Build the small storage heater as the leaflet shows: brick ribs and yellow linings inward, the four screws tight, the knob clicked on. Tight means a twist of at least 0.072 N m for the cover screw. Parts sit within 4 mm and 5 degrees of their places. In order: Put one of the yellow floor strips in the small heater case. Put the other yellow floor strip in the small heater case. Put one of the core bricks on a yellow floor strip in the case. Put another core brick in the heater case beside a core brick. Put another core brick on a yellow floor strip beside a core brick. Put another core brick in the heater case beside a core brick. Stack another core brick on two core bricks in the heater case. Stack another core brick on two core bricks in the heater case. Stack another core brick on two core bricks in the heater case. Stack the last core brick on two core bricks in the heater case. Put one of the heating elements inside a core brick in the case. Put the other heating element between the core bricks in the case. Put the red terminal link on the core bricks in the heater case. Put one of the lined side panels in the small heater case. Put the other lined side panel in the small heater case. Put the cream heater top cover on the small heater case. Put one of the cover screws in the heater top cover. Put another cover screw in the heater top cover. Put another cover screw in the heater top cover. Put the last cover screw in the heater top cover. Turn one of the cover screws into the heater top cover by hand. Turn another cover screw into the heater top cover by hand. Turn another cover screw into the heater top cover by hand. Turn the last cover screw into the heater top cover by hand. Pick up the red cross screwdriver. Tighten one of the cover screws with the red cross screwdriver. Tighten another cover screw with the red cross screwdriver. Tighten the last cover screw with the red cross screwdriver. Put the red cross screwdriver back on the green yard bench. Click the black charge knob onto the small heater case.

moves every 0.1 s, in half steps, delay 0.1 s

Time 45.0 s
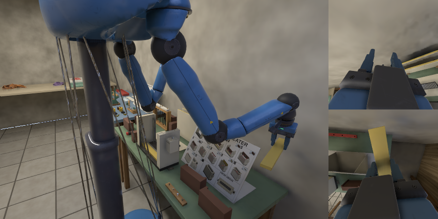C519 R636604428518597519573500432040e551573403 L543538575565546561513573432049e474579510

hold
R500492500
hold
hold
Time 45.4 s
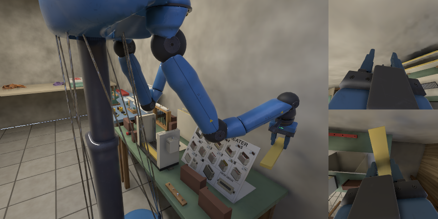C519 R636603428517597519573500432040e551572403 L543538575565545561513573432049e474578510

B499501500
B495505500
B488513500
B480521500
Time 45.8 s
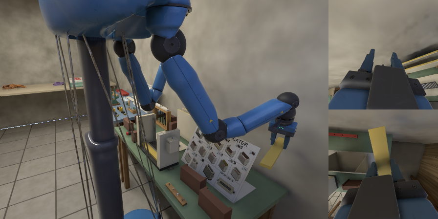C519 R635604428517597519573500432040e550572403 L543538575565546561513573433049e473578510

B474527501
B470531501
B467534501
B466535501
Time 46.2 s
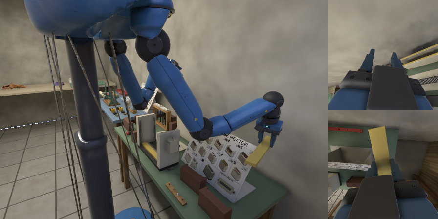C519 R620603432517597519573500432040e535572407 L527538579565545561513573433049e458578514

B467535501
B470532501
B473528501
B478523501
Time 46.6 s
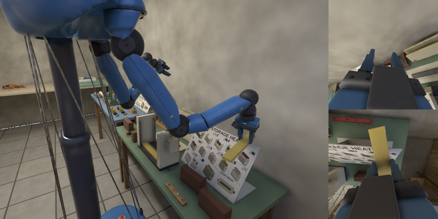C519 R599603438518597519573500432040e515572413 L505538585565545561513573433049e437578520

B485516501
B492508500
hold
hold
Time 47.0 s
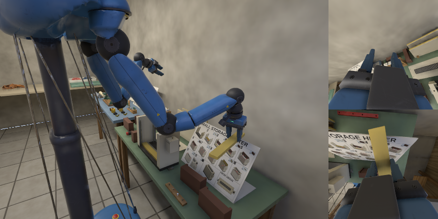C519 R588602442518597519573499432040e505572416 L494538588565545561514572432049e427578522

hold
hold
hold
hold
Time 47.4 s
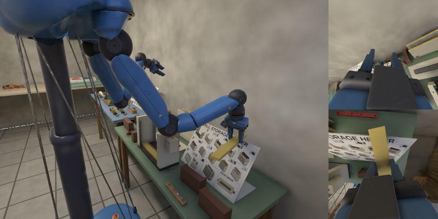C519 R590604441517597519573500432040e505572415 L497538587564546562513573433049e427578522

hold
hold
hold
hold
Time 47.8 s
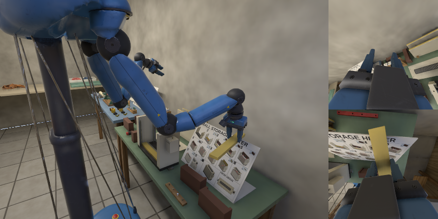C519 R589603441518597519573500432040e505572416 L495538588564545562513573433049e427578522

R488494512500496500500 L498498500
R471488528498490498500
R450484548495482497500 L496496501
R435480563495476495500
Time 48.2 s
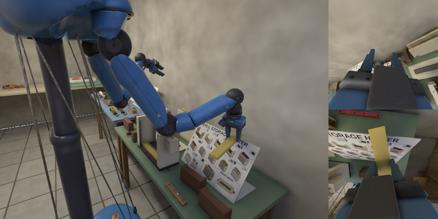C519 R586603444517597519576499435040e503573417 L496538587564545562513573433049e427578522

R425478565495474495500
R420478562497472496500
R421482564497470496500
R426488569496470499500
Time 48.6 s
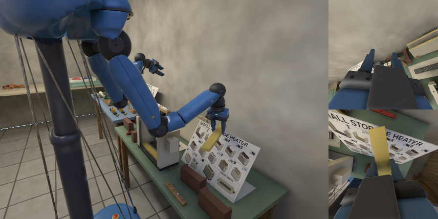C519 R571599458518597519587494451040e494577420 L496538588564545562513573433049e427578522

R433498576494470501500
R443504584492470502500
R452512589492470502500
R461518591493470503500
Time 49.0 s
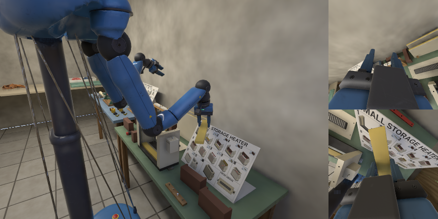C519 R556599475514597518596491473040e488578426 L495538587564545562513573433049e427578522

R463522591493470503500
R462522589491472504500
R456522588491472504500
R451522585492472502500
